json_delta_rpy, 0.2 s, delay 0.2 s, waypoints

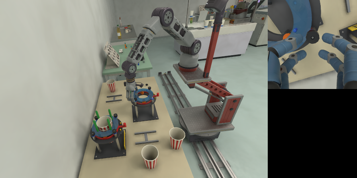R 765 314 214, 1 0 -100, 38 93 1, 35, tips 18 -25 147, 18 26 146, -18 20 145, -18 -21 145. Base. Camera 739 1103 830, 1 -83 -56, -99 6 -11

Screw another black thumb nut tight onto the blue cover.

{"arm": {"position": {"x": -5.1, "y": -18.1, "z": 24.1}, "rotation": {"roll": -0.1, "pitch": 0.2, "yaw": 0.4}, "grip": 0.36, "thumb": {"thumb_x": 0.1, "thumb_y": -5.4, "thumb_z": 0.1}, "index": {"index_x": 0.0, "index_y": 4.0, "index_z": 0.1}, "middle": {"middle_x": 0.0, "middle_y": 10.0, "middle_z": 1.1}, "ring": {"ring_x": 0.0, "ring_y": -9.6, "ring_z": 1.5}}}
